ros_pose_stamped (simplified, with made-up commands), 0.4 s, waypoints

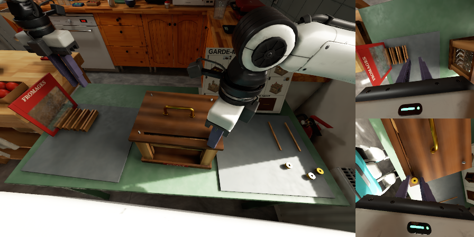R 340 -81 210, 0 0 -100, 88 -48 0, 34. L 506 411 237, 0 0 -100, -1 -100 0, 27. Base. Head 6 53. Camera 144 7 544, 60 6 -80, 10 -99 0
right_pose: {position: {x: 0.3400, y: -0.0814, z: 0.2096}, orientation: {x: 0.861, y: 0.509, z: 0.000, w: 0.001}}
right_gripper: {position: 0.0344}
left_pose: {position: {x: 0.5061, y: 0.4111, z: 0.2366}, orientation: {x: 1.000, y: -0.004, z: 0.002, w: 0.002}}
left_gripper: {position: 0.0271}
base: {forward: 0.0000, left: 0.0000, turn_left: 0.000}
head: {pan: 0.100, tilt: 0.919}

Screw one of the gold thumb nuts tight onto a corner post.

right_pose: {position: {x: 0.3400, y: -0.0814, z: 0.2095}, orientation: {x: 0.861, y: 0.509, z: 0.000, w: 0.001}}
right_gripper: {position: 0.0284}
left_pose: {position: {x: 0.5062, y: 0.4110, z: 0.2364}, orientation: {x: 1.000, y: -0.004, z: 0.002, w: 0.002}}
head: {pan: 0.099, tilt: 0.919}
